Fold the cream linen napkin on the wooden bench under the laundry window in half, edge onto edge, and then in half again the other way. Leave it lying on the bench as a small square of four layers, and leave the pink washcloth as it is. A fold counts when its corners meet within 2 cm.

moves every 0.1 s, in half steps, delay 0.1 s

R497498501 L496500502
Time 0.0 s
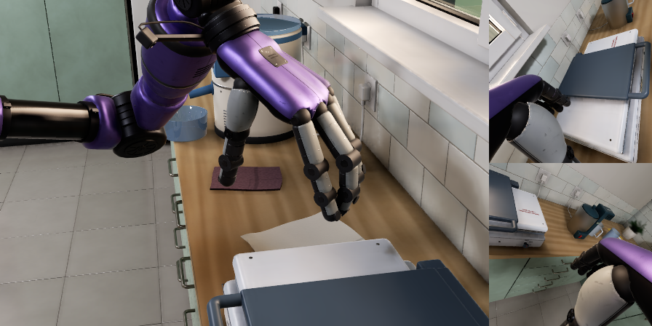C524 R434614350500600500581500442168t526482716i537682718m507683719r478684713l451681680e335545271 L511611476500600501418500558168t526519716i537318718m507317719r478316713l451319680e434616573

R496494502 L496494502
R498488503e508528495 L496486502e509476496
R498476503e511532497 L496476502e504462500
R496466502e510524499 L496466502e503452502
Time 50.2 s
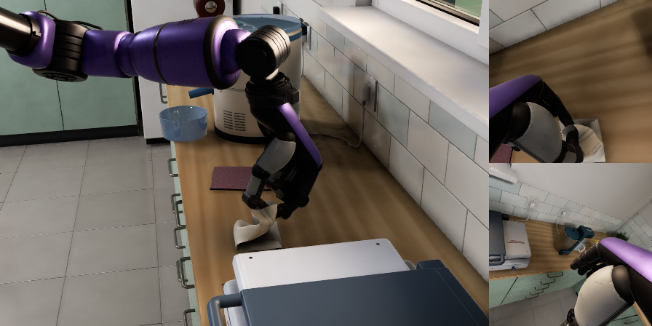C524 R434557350500600500581500442168t526481716i537682718m507683719r478684713l451681680e341527279 L506657539458587473427450453000t529434696i532409699m512421609r482425598l461426589e395582591

hold
hold
hold
hold
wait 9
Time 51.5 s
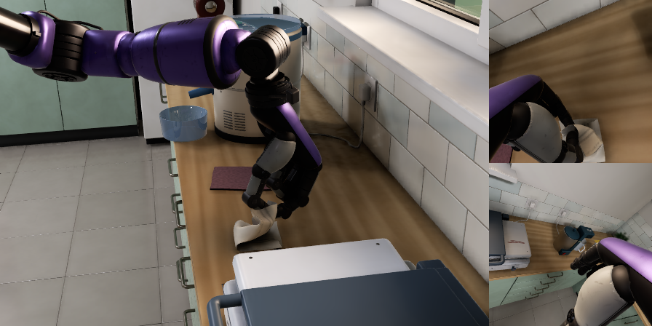C524 R434557350500600500581500442168t526481716i537682718m507683719r478684713l451681680e341527279 L506657539458587473427450453000t529434696i532409699m512421609r482425598l461426589e395582591

hold
hold
hold
hold
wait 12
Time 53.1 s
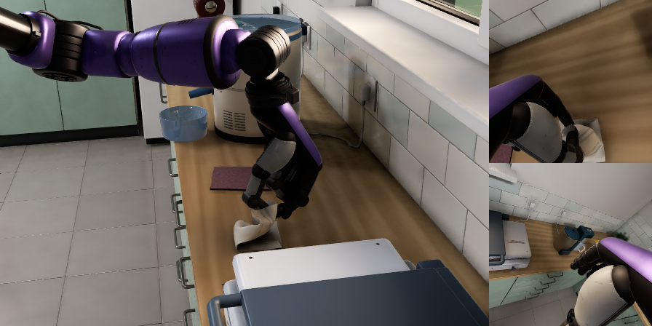C524 R434557350500600500581500442168t526481716i537682718m507683719r478684713l451681680e341527279 L506657539458587473427450453000t529434696i532409699m512421609r482425598l461426589e395582591

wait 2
L487490499504514493500
L474480496506526487500
L465478495506532483500
L463482495506532483500
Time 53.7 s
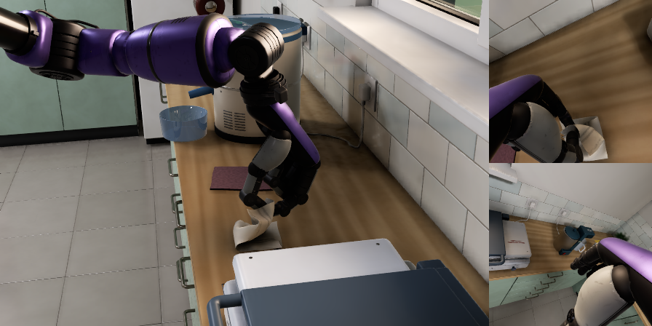C524 R434557350500600500581500442168t526481716i537682718m507683719r478684713l451681680e341527279 L504655540462590481418457461000t529434696i532409699m512421609r482425598l461426589e388582595

L460492496505530484500
L458498495506526483500e459504512
L451502495505520477500e439516511
L446500496504516472500e419526505
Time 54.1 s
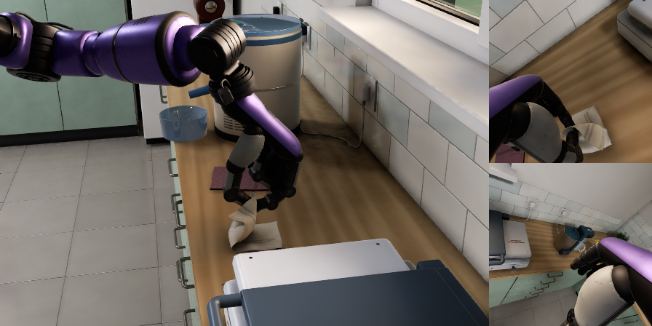C524 R434557350500600500581500442168t526481716i537682718m507683719r478684713l451681680e341527279 L497653540474596494406474477000t529434696i532409699m512421609r482425598l461426589e371585599

L440502498503514469500
L442502499503512469500
L444506498504512472500
L446508499504512472500e403522486
